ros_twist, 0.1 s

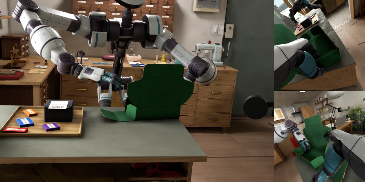R 681 -196 999, -18 76 -63, 90 38 21, 119, tips 21 -44 131, 30 159 131, 6 156 135. L 748 104 897, 0 0 -100, -2 100 0, 24, tips 21 -36 153, 30 -80 155, 6 -81 154. Base. Camera 2173 -510 1361, -93 27 -24, 27 96 6

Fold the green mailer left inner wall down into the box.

right_twist: {linear: {x: 0.000, y: 0.000, z: 0.000}, angular: {x: 0.00, y: 0.00, z: 0.00}}
right_gripper: {position: 0.119}
right_thumb: {thumb_x: 0.000, thumb_y: 0.000, thumb_z: 0.000}
right_index: {index_x: 0.000, index_y: 0.000, index_z: 0.000}
right_middle: {middle_x: 0.000, middle_y: 0.000, middle_z: 0.000}
left_twist: {linear: {x: 0.000, y: 0.000, z: 0.000}, angular: {x: 0.00, y: 0.00, z: 0.00}}
left_gripper: {position: 0.023}
left_thumb: {thumb_x: 0.000, thumb_y: 0.000, thumb_z: 0.000}
left_index: {index_x: 0.000, index_y: 0.000, index_z: 0.000}
left_middle: {middle_x: 0.000, middle_y: 0.000, middle_z: 0.000}
cmd_vel: {linear: {x: 0.000, y: 0.000}, angular: {z: 0.00}}
